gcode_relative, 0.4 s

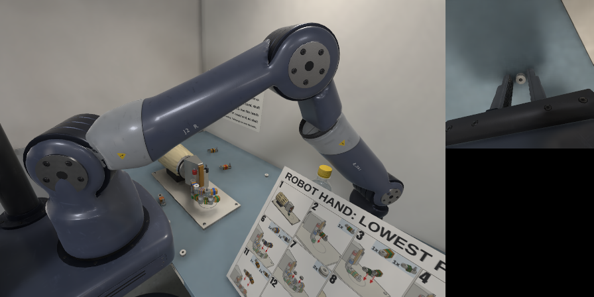R 527 -331 15, 0 0 -100, -88 47 0, 27. Base. Camera 37 -369 500, 60 66 -46, 75 -66 3

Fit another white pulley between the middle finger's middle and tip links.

G91 G1 X0.4 Y-0.1 Z-0.8 A0.0 B0.0 C0.0 S0.0
